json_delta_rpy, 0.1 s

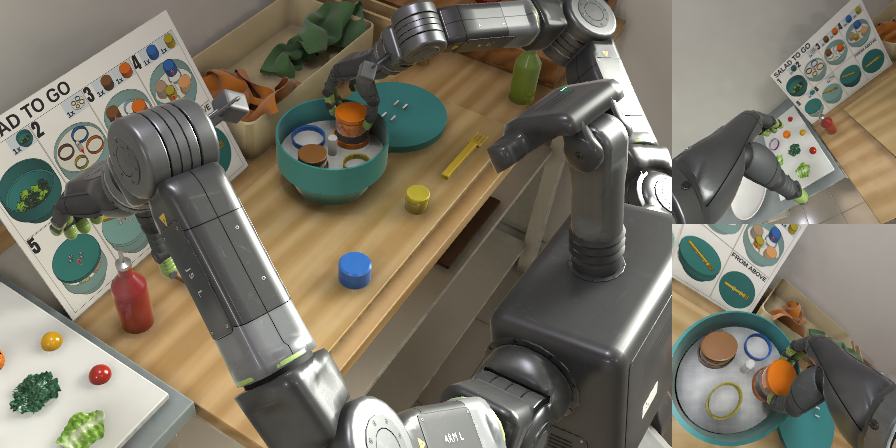R 567 -150 123, 0 0 -100, 100 -3 0, 48, tips 16 14 124, 24 77 125, 6 77 125, -10 43 56, -22 41 51. L 470 399 334, 0 0 -100, -100 0 0, 96, tips 15 12 123, 21 -106 124, 4 -106 125, -13 -107 122, -28 -104 102. Base. Camera -46 742 962, 41 -57 -71, -80 -60 2

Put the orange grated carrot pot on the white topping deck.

{"right": {"position": {"x": -0.1, "y": -0.4, "z": -3.6}, "grip": 0.35}}
